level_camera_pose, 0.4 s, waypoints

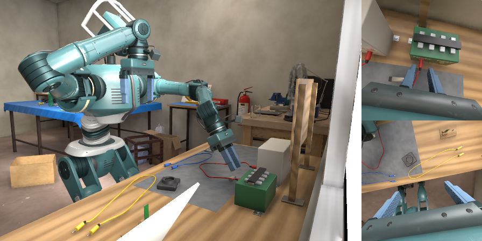R -134 71 818, 0 100 0, -52 0 -85, 110. L 188 291 818, 45 84 -31, -58 1 -81, 30. Base. Camera 375, 0 17 99, 100 -2 0
R466518455500600500448500415110 L547573454545584469442501419030 B500500500

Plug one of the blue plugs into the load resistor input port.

L529570469526582449411500454030
